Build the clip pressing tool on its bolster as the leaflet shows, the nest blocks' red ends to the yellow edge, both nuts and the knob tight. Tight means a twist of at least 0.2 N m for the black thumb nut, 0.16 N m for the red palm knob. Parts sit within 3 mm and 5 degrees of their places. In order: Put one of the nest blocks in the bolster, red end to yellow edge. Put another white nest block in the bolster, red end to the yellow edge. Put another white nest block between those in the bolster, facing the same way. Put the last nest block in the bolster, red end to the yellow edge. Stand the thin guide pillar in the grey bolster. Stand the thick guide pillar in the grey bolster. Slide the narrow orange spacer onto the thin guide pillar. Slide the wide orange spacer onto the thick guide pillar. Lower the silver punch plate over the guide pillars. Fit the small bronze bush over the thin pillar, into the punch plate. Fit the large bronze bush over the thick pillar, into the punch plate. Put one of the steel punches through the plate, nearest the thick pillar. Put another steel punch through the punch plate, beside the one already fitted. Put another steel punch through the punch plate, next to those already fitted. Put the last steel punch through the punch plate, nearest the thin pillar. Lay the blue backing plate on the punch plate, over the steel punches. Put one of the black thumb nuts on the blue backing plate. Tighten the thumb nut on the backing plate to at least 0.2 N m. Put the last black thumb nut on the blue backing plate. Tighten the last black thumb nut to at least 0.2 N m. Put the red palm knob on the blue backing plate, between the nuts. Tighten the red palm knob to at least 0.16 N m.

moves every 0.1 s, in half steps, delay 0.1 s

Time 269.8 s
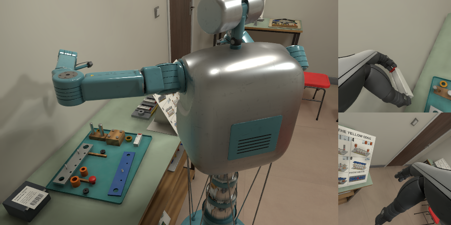C534 R567637588500600500475500597096t515488623i521606624m504606625e621637537 L382639515500600501566501425079t515500624i524406626m507406625e422589427

Lt500482500i500509500
L502498501500500500500
hold
hold
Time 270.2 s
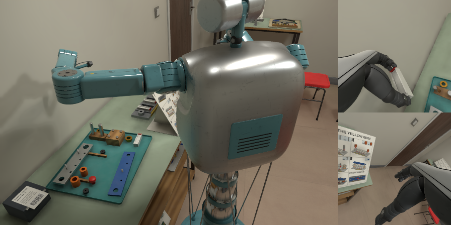C534 R567638588500600500475500597096t515488623i521606624m504606625e621636536 L383639515500600500566500425079t515500624i524406625m507406625e422587428

B501499500
B507495500
B515490500
B523484501
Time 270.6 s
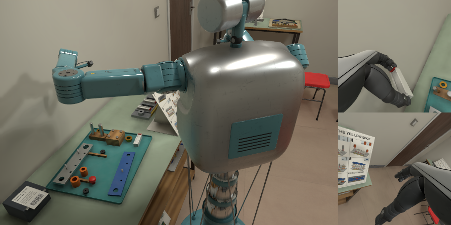C534 R567637589500600501475499597096t515488623i521606624m504606625e621636538 L383639517500600501566500425079t515500624i524406625m507406625e422587429

B530479501
B536474500
B541470500
B546467500
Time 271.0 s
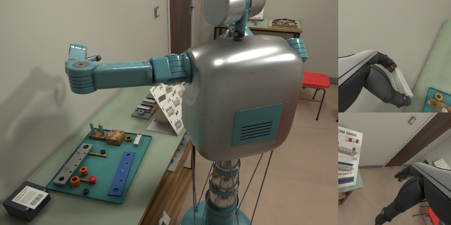C534 R573637606500600500475500597096t515488623i521606624m504606625e626636552 L389639533500600500566500425079t515500624i524406625m507406625e428587443

B550465501
B553463501
B554462500
B554461500
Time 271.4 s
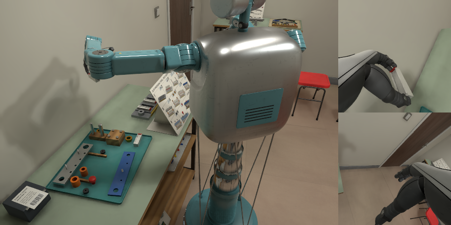C534 R584637636500600500474500597096t515488623i521606624m504606625e638636585 L400639563500600500567500425079t515500624i524406625m507406625e440587476

B553462501
B550464501
B547467500
B542470500
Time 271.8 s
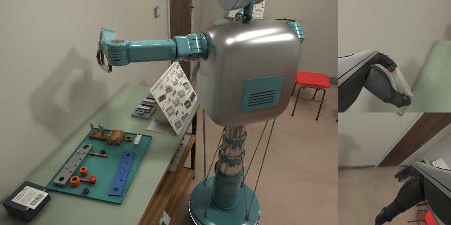C534 R593637660499600500474500597096t515488623i521606624m504606625e646636605 L409639586500600500567500425079t515500624i524406625m507406625e448587496

B537474500
B531478501
Lt502482500m499508499 B524483501
B516489500
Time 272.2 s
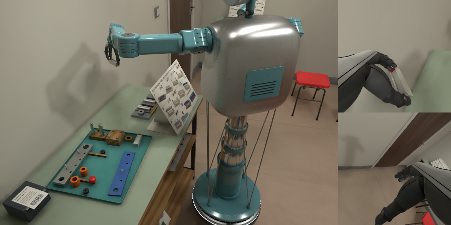C534 R600638678499600500474500597096t515488623i521606624m504606625e653636625 L416639604500600500567500426079t515500624i524406625m507406625e455587515

B508494500
hold
hold
hold
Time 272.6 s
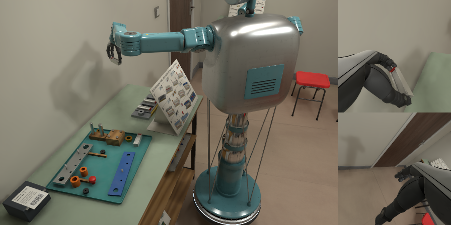C534 R601637681499600500474500597096t515488623i521606624m504606625e655636630 L417639608500600500567500426079t516500624i524406625m506406625e457587520

hold
hold
hold
hold
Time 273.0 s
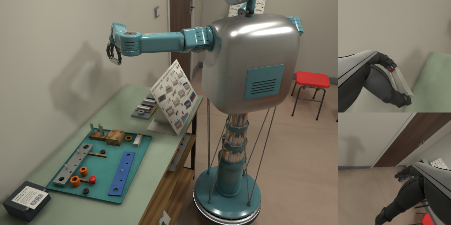C534 R601637681499600500474500597096t515488623i521606624m504606625e655636630 L417639608500600500567500426079t516500624i524406625m506406625e457587520

L511516496500520500500t500482500
L523534493500542500500
L533548488500562500500
L538556485501574498500
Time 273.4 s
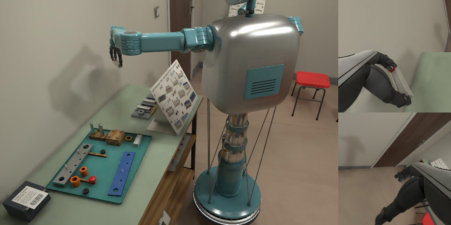C534 R601637681499600500474500597096t515488623i521606624m504606625e655636630 L421644607500600500550500413079t516500624i524406625m506406625e458586518

L539560483501578498500
L541560484503580500500
L543562486503584500500
L545566483502588501500
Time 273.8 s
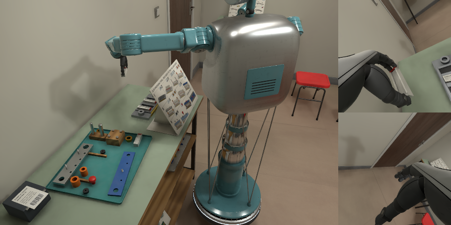C534 R601637681499600500474500597096t515488623i521606624m504606625e655636630 L430657603500600501494501400079t515500624i524406625m506406625e458587518

L548570482502592501500
L551572482502594501500
L551574482502594501500
L552572480502592501500
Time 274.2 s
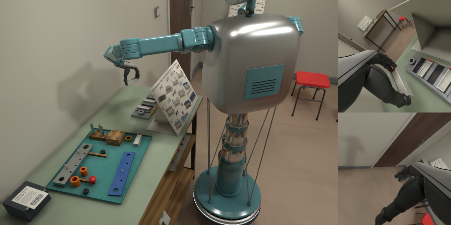C534 R601637681500600500474500597096t515488623i521606624m504606625e655636630 L440672599501600502433502426079t515500624i524406625m506406625e456596527

L554570482502592501500
L552568480502594501500t499482501m500508500
L549568481502592501500e509542559
L549568481502590504500e511536550
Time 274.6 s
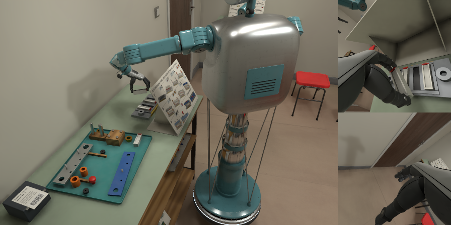C534 R601637681500600500474500597096t515488623i521606624m504606625e655636630 L451687595502600503401502486079t515500624i524406625m507406625e456607539

L544566484502578504500e512534546
L531562487502552501500
L515546494500526500500
L505524497
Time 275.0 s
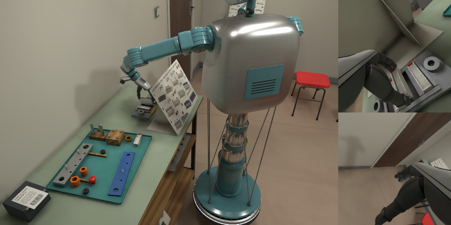C534 R601637681500600500474500597096t515488623i521606624m504606625e655636630 L459701591502600504406501534079t514500624i524406625m507406625e459614548

hold
Lt502482500
hold
L500504500
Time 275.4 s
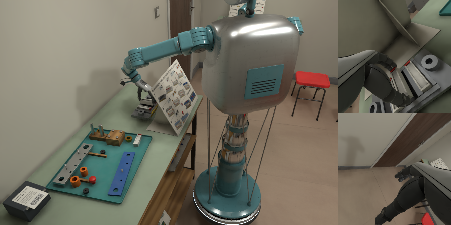C534 R601637681499600500474500597096t515488623i521606624m504606625e655636630 L459703591502600503406501535079t514500624i524406625m507406625e460616550

L498516499
L498524499502498501500
L500524500
L500518500
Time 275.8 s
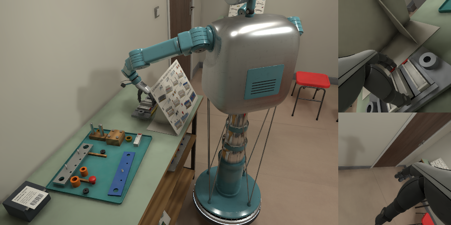C534 R601637681500600500474500597096t515488623i521606624m504606625e655636630 L459706591502600504406500535079t515500624i524406625m507406625e460617550

hold
hold
L500500500
hold
Lt500490501i500505501m500505500
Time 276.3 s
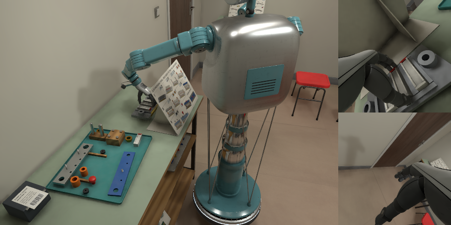C534 R601637681500600500474500597096t515488623i521606624m504606625e655636630 L459708591501600504406500534079t515500624i524406625m507406625e461619551

Lt500499500i500501500m500501500
Lt500501500i500499500m500499500
Lt500501500i500498500m500498500
Lt500501500i500498500m500498500
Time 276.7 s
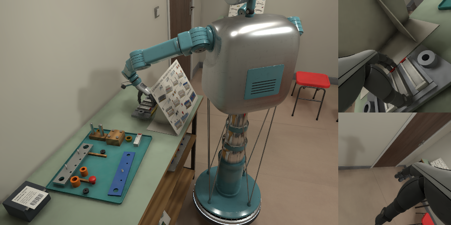C534 R601637681500600500474500597096t515488623i521606624m504606625e655636630 L459708591502600504406500534082t515502624i524405625m507405625e461619551

Lt500502500i500497500m500497500
Lt500507500i500493500m500493500
hold
hold
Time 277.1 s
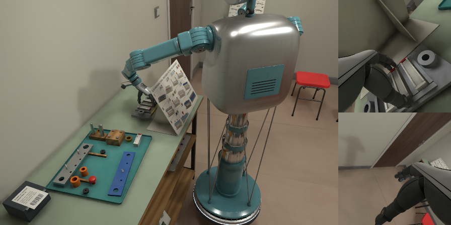C534 R601637681500600500474500597096t515488623i521606624m504606625e655636630 L459708591501600504406500534090t515505624i524400625m507401625e461619551

hold
L500488500
L498464499
L499440494501498498500
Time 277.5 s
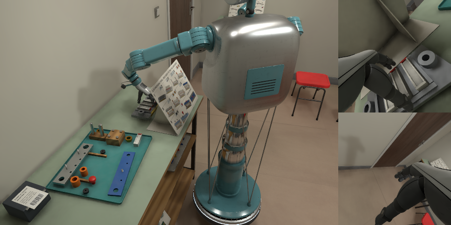C534 R601637681500600500474500597096t515488623i521606624m504606625e655636630 L459706591501600504406500534096t515509624i524397625m507397625e460617550

L500426490501494498500
L500418474498484499500
L497412446497464497500
L493412420497446497500
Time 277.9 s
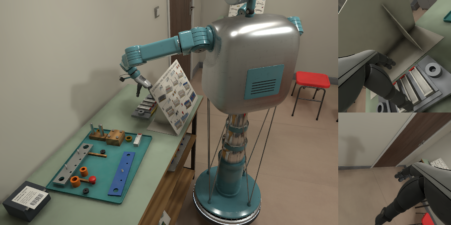C534 R601637681499600500474500597096t515488623i521606624m504606625e655636630 L459692589501600504404500529096t515509624i524397625m507397625e457609541

L490414404497438497500
L489418396497434497500e526394379
L490424392498432496500e544394386
L492438383500428497500e560402391
